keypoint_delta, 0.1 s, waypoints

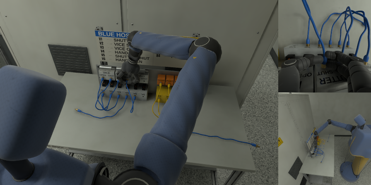R -81 927 1020, -24 97 3, -96 -24 11, 4, tips 0 -15 157, 15 9 161, -15 14 160. Base. Camera 1073, 0 71 71, 100 0 0

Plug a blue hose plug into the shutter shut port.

R501499511498500502506502501t500518489i500482489m500484491 B500500500
